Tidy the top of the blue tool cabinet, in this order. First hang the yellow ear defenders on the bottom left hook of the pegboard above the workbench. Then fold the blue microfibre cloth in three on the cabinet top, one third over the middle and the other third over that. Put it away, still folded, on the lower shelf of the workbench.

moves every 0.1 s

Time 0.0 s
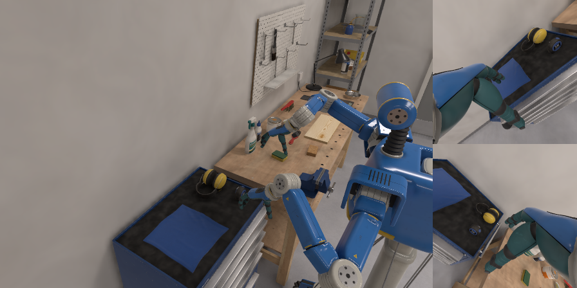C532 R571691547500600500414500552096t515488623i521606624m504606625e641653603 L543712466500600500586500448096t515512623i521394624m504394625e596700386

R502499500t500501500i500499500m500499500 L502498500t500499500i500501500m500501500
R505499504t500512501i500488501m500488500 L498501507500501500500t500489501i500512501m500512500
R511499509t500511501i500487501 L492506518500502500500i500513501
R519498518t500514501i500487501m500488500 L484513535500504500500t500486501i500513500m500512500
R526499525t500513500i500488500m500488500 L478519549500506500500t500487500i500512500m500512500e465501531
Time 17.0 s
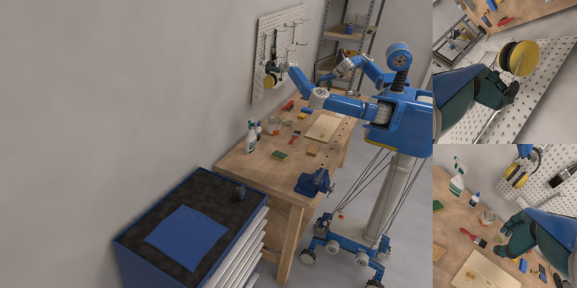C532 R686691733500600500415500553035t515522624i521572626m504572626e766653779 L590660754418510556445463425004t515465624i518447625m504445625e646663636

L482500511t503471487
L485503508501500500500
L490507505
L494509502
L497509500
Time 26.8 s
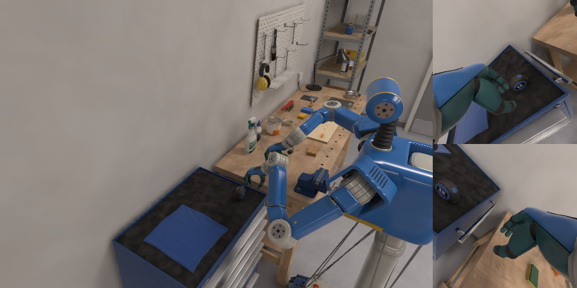C532 R582740588500600500415500552035t515522624i521572626m504572626e664680628 L552740539500600500585500448032t515477624i521430625m504429625e567727446

B500574500
B500573500
B499572500
B499570501
B499568501
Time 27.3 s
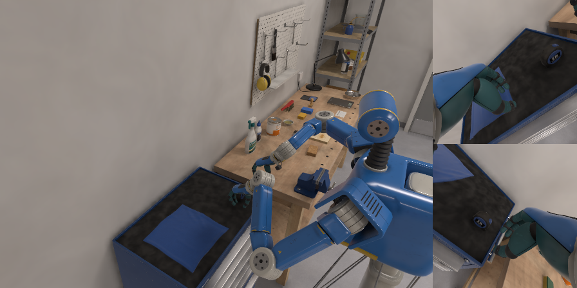C532 R560740552500600500415500552035t515522624i521572626m504572626e643680595 L529740502500600500585500448032t515477624i521430625m504429625e548727413

B500566500
B500564500
B500561500
B499558500
B499555501
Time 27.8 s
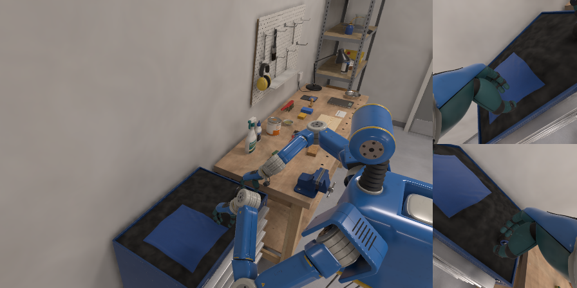C532 R544740526500600500415500552035t515522624i521572626m504572626e626680566 L513740476500600500585500448032t515477624i521430625m504429625e530727384

B499552501
B500549500
B500545500
B500541500
B500537500
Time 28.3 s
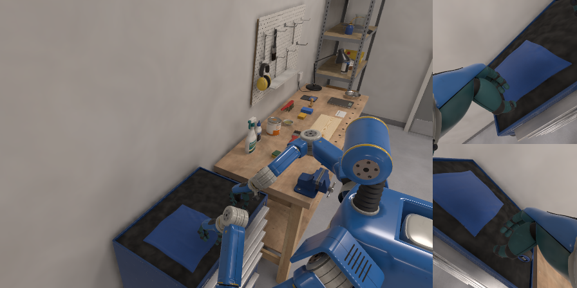C532 R529740501500600500415500552035t515522624i521572626m504572626e613680545 L499740451500600500585500448032t515477624i521430625m504429625e517727362

B500533500
B500530501
B499526500
B499521500
B500517500
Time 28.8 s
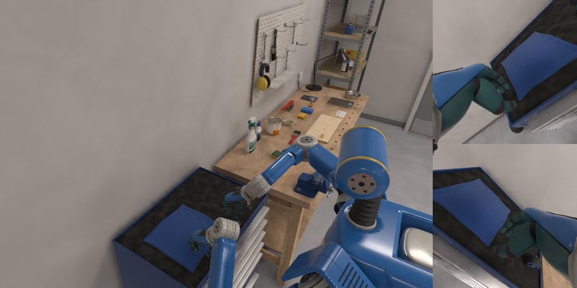C532 R521740488500600500415500552035t515522624i521572626m504572626e605680532 L491740438500600500585500448032t515477624i521430625m504429625e510727349

B500513500
B500509500
hold
hold
hold
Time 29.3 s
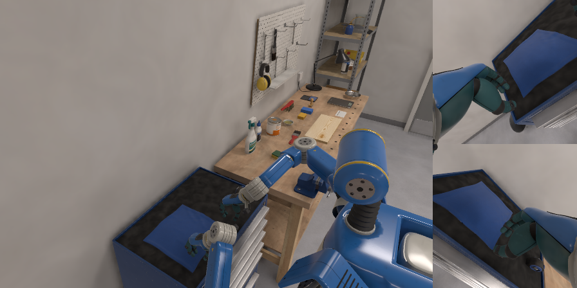C532 R519740485500600500415500552035t515522624i521572626m504572626e603680528 L489740435500600500585500448032t515477624i521430625m504429625e508727346

hold
hold
hold
hold
B506499499
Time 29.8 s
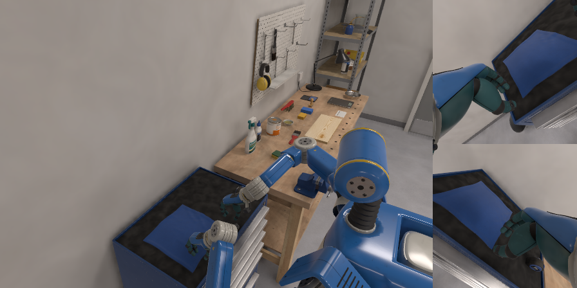C532 R520740485500600500415500552035t515522624i521572626m504572626e603680528 L490740435500600500585500448032t515477624i521430625m504429625e508727346

B519496496
B533494494
B537493493
B531494494
B517497497
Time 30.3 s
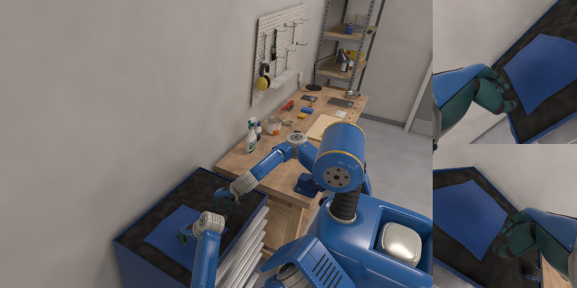C532 R509741498501600500416501554035t515522624i521572626m504572626e595680538 L478741448501600500584499446032t515477624i521430625m504429625e496727358

hold
hold
hold
hold
hold
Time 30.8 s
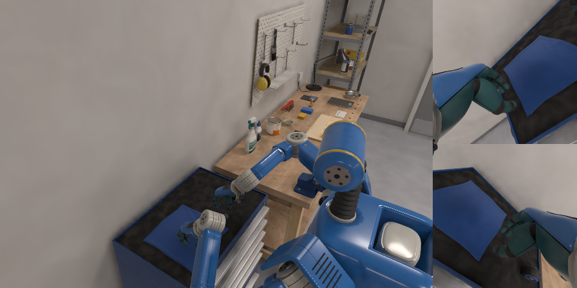C532 R511739497500600500416499554035t515522624i521572626m504572626e594680539 L480739447500600501584501446032t515477624i521430625m504429625e495727359

hold
hold
hold
hold
hold
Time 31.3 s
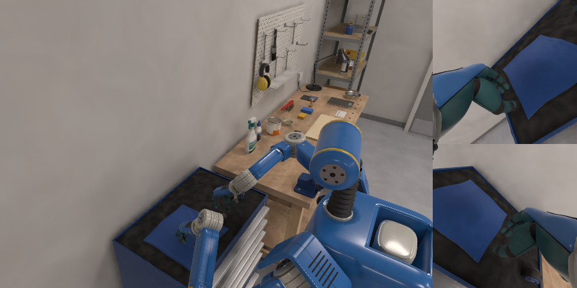C532 R510740498500600500416500554035t515522624i521572626m504572626e594680539 L479740448500600500584500446032t515477624i521430625m504429625e495727359

R501509498t500495500i500505500m500505500 L501509499t500505500i500494500m500495500
R502522497500501500500i500506500 L502522500500501500500t500507500i500493500m500493500
R505537494500502500500t500495500 L505536499500502500500
R507546492500502500500i500502500m500502500 L507545498500502500500
R507546492500502500500 L507546497500502500500
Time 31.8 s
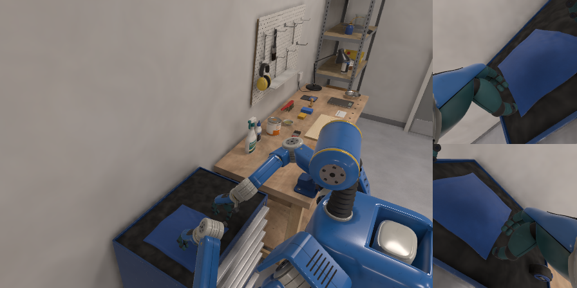C532 R511753496501600500417500555045t515517624i521577626m504577626e593688538 L480753448500600500583500445045t515483624i521423625m504423625e500731355

R505542494 L506542498
R503534497 L503534499
R501526499 L501526500
R501517499 L501517500
R501510499 L501509499
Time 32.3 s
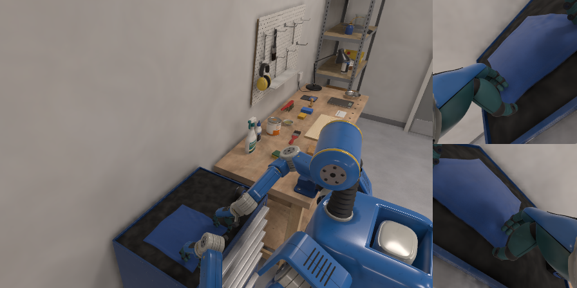C532 R512769495501600500417500556046t515516624i521577626m504577626e593697536 L481769448500600500583500444046t515484624i521423625m504423625e505736351

L501503499
R501500499
hold
hold
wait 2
L500499501
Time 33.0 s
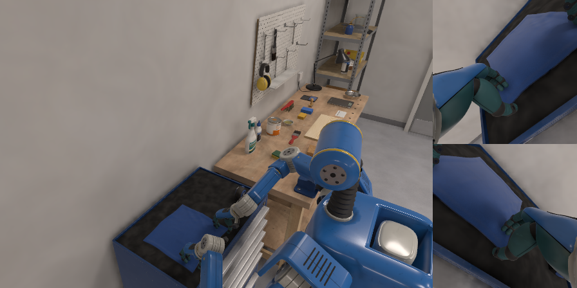C532 R512770494500600500417500556046t515516624i521577626m504577626e593698535 L481770448500600500583500444046t515484624i521423625m504423625e506736351

hold
L500499501
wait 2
Rt500503500i500497500m500497500 Lt500497500i500502500m500502500
Rt500506500i500495500m500494500 Lt500494500i500504500m500505500
Ri500495500 Li500504500
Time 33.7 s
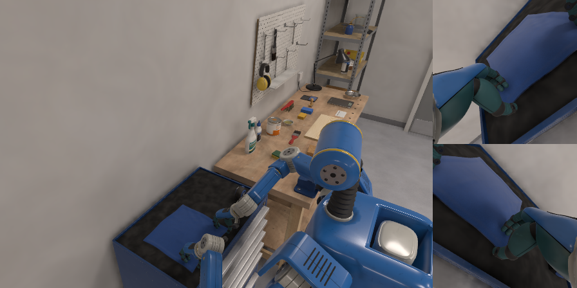C532 R512770494500600500417500556041t515519624i521575626m504575626e593698535 L481770448500600500583500444042t515481624i521425625m504425625e506736352

Rt500505500i500494500m500494500 Lt500496500i500504500m500505500
Rt500504500i500494500m500494500 Lt500497500i500504500m500505500
Rt500504500i500494500m500494500 Lt500497500i500504500m500505500
Rt500504500i500494500m500494500 Lt500497500i500504500m500505500
Rt500504500i500494500m500494500 Lt500497500i500504500m500505500
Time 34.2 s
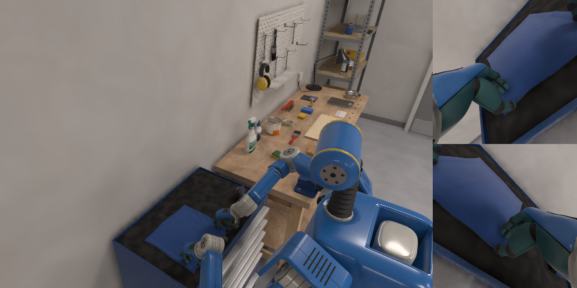C532 R512770494500600500417500556025t515525624i521566626m504566626e593698535 L481770448500600500583500444029t515476624i521431625m504432625e506736352

Rt500504500i500494500m500494500 Lt500497500i500504500m500505500
Rt500505500i500494500m500494500 Lt500496500i501504500m500505500
Rt500505500i500494500m500494500 Lt500502500i501504500m500505500
Rt500505500i500494500m500494500 Li500504500m500505500
Rt500505500i500493499m500494499 Li500504500m500505500
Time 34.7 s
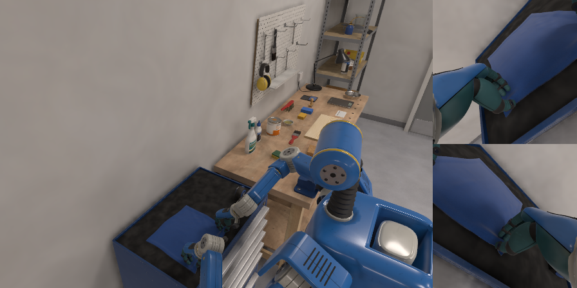C532 R512770494500600500417500556010t515532625i521557626m504557626e593698535 L481770448500600500583500444021t515475624i521437625m504440625e506736352

Rt500505500i500493499m500493499 Li500504500m500505500
Rt500506499i500494499m500493499 Li500504500m500505500
Rt500507500i500495500 Li500504500m500506500
Rt500507499i500495499m500495499 Li500505500m500506500
Rt500505498i500498499m500498499 Li500505500m500506500
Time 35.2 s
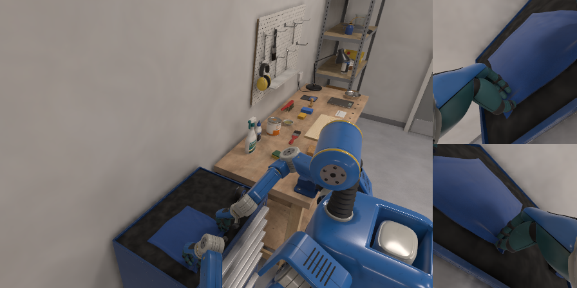C532 R512770494500600500417500556001t516534626i522551626m504551626e593698535 L481770448500600500583500444016t515476624i521443625m504447626e506736352

Rt500510497i499494498m500495498 Li500505500m500506499
Rt500515496i499491497m501494498 Li500505500
Rt501516496m501494498 Li500505499
Rt501516495 Li500505499
Ri498491497m500494497 Lt500494500i500502499
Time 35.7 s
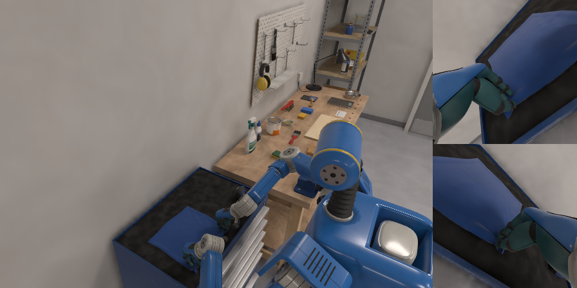C532 R512770494500600500417500556001t516534626i522550626m504550626e593698535 L481770448500600500583500444010t516476624i521450625m504453625e506736352

Rt500517495 Lt500490499i499503499m501502499
Lt500486498i499505498m501504499
Li499506498
Rm501494497 Lt500491498
Lt501490497i499507497
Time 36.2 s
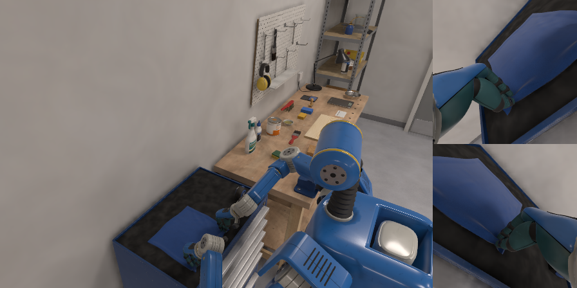C532 R512770494500600500417500556000t515535626i521551626m504549626e593698535 L481770448500600500583500444000t515469624i521453624m504455625e506736352

hold
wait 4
R500500500
hold
hold
R500493501 L499492500
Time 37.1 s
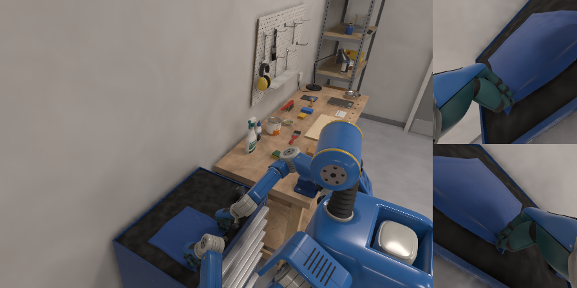C532 R512770494501600500417500556000t515535626i521551626m504549626e592698535 L481770448500600500583500444000t515469624i520453624m504455625e506736352

R498486502 L497485502e492494504
R494478504 L493478505e488491508
R490475507 L489475508e486489512
R485476510 L483476511
R481481513 L478481514
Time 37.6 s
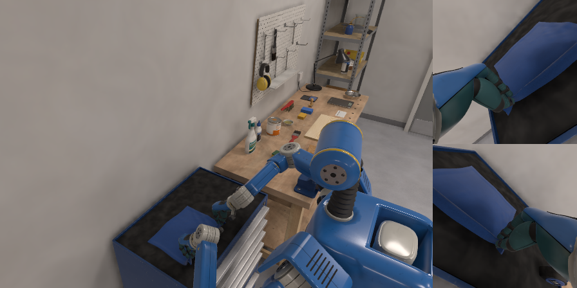C532 R507760498500600500417500556000t515535626i521551626m504549626e591693536 L475760452500600500583500444000t515469624i520453624m504455625e501732356

R478490515 L475491517
R477498516 L475499518
R480509514 L477509516
R483516512 L481516513
R489519507 L487518508
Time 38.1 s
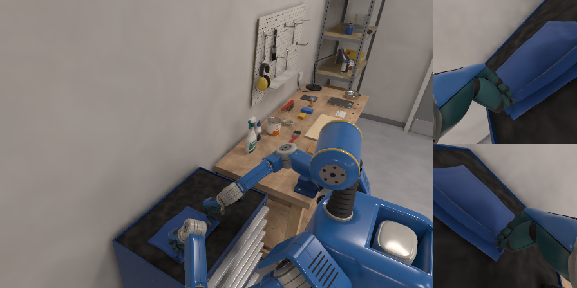C532 R497764505501600500417501556000t515535626i521551626m504549626e587692535 L464764460501600499583499444000t515469624i520453624m504455625e497730364

R494515504 L493515504
R499508501 L498508501
R501502500
hold
hold
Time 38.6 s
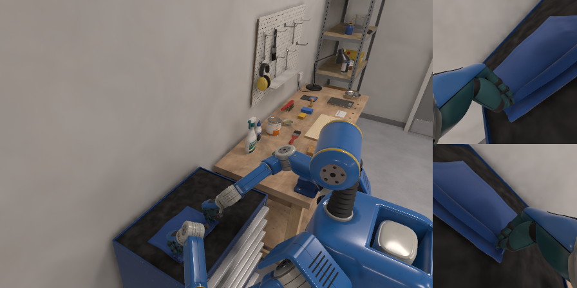C532 R496767506500600500417500556000t515535626i521551626m504549626e586695534 L463767461500600500583500444000t515469624i520453624m504455625e498731365

hold
R500499500t501513496i500493498m500497498 Lt500492498i500503499m500499499
R500498500t500500498i501507501m500510500 L500498500t500501500i501490502m499488501
R499498500t500486499i501520501m500523500 Lt500512500i501473503m499470503
R499497500t500481499i500527501m500526500 L499497501t500516500i500474501m500471501
R498497501t500482500m500518499 L498497502
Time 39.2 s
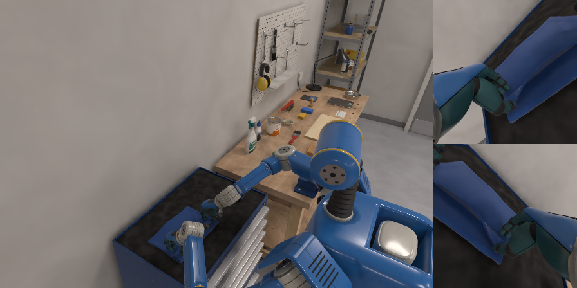C532 R495767506500600500417500556035t515521625i521571627m504572626e586695534 L462767461500600500583500444037t515480624i521429627m504427626e498731365

R497496502i500513498m500509499 L496496503t500507500i500490498m500491498
R495496504i500504498 L495496503
R493496505t500499500m500502500 L493496504m500498500
R492496505 L492496505
R491496505 L491496506
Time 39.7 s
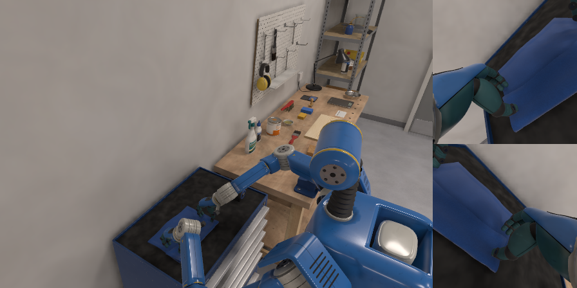C532 R492766508501600500417500556048t515515625i521578625m504578625e584694533 L459765464500600500583500444048t515485624i521422625m504421625e497729368

R488497508 L488497508
R485497510 L485498510
R483497512 L483498512
R481497514 L482498514
R472496520 L475495520
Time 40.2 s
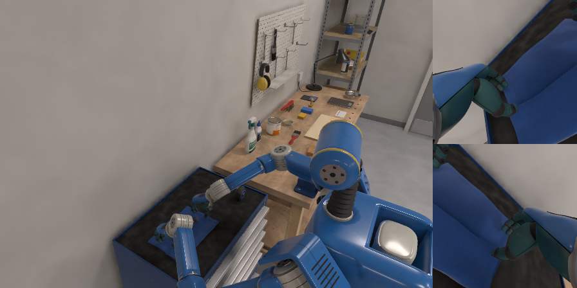C532 R484765514501600500417501556048t515515625i521578625m504578625e580693531 L450765470501600500583499444048t515485624i521422625m504421626e495726374

R463495526 L467494526
R459495529500501501500 L463495530
R463500527 L467500528500501501500
R476508517 L480508518
R491515506 L492515506
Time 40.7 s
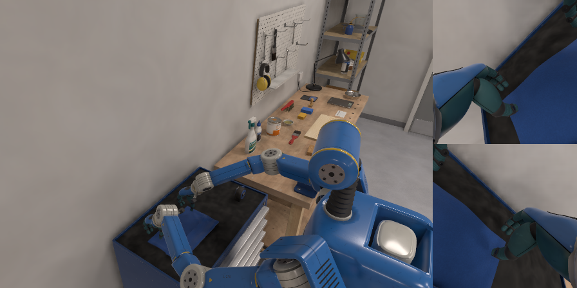C532 R467767526501600499418501557048t515515625i521578625m504578625e568693524 L436767482501600499582499443048t515485624i521422625m504421626e492718392

R501514500 L500514499
R503508498 L502508498
R502503499 L502503498501500500500
hold
hold
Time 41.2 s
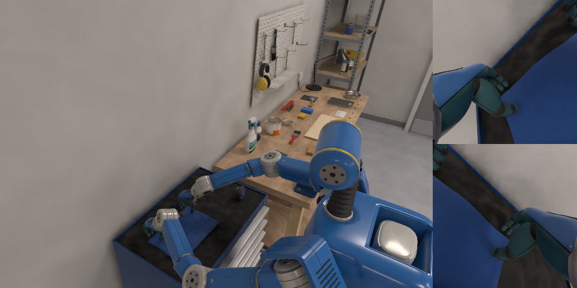C532 R467770526500600500418500557048t515515625i521578625m504578625e567696522 L436770482500600500582500443048t515485624i521422625m504421626e494719392

R501499499
hold
hold
hold
R502498499
hold
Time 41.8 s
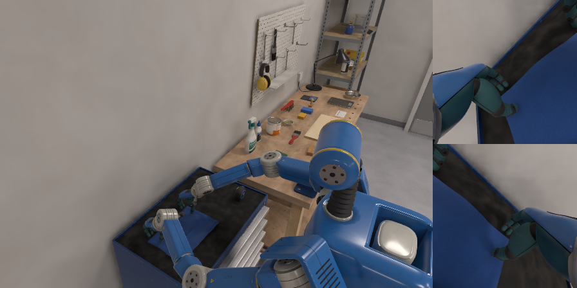C532 R467770526500600500418500557048t515515625i521578625m504578625e567696523 L436770482500600500582500443048t515485624i521422625m504421626e494719392

L502498499
hold
hold
hold
Rt500506500i500495501m500495500 Lt500495500i500505500m500505500
hold
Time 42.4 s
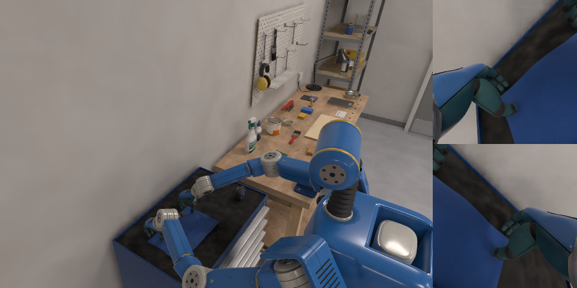C532 R467770526500600500418500557046t515516625i521577625m504577625e568696523 L436770481500600500582500443046t515484624i521423625m504422626e494720392

Rt500506500i500495500m500495500 Lt500495500m500505500
Rt500505500i500493500m500495500 Lt500496500i500504500m500505500
Rt500505500i500493500m500495500 Lt500497500i500504500m500505500
Rt500505500m500495500 Lt500497500i500504500m500506500
Rt500506500i500493500m500495500 Lt500497500i500504500m500506500
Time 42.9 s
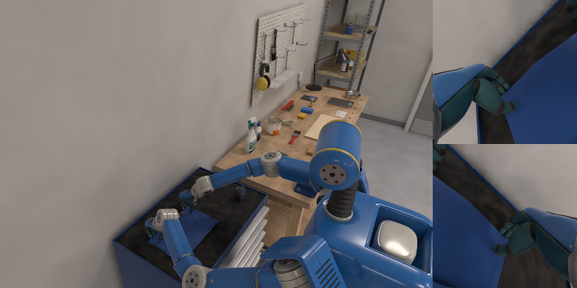C532 R467770526500600500418500557029t516524625i521567626m504569625e568696523 L436770481500600500582500443032t516478624i521430625m504431626e494720392

Rt500506500i500493500m500495500 Lt500496500i500504500m500506500
Rt500506500i500493500m500495500 Li500504500m500506500
Rt499506500i500493500m500495500 Lt499496500i500504500m500506500
Rt499506500i500493500m500495500 Lt499496500i500504500m500506499
Rt500507499i500493499m500494499 Lt500496500i500504500m500506499
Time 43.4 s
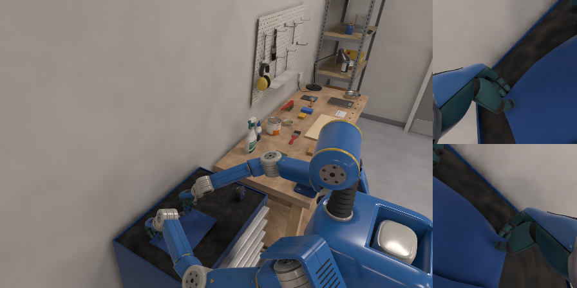C532 R467770526500600500418500557012t515532625i521557626m504561626e568696523 L436770481500600500582500443019t515473624i521436625m504440626e494720392

Rt500507499i500492499m500494500 Lt500496500i500504500m500505500
Rt500507499i500493499m500495500 Lt500496500i500504500m500504500
Ri500493498m500495500 Lt500496500i500505500m500505500
Rt500502499m500494500 Lt500496500i500505500m500505500
Ri499497499m500494500 Lt500495500i500505500m500505500
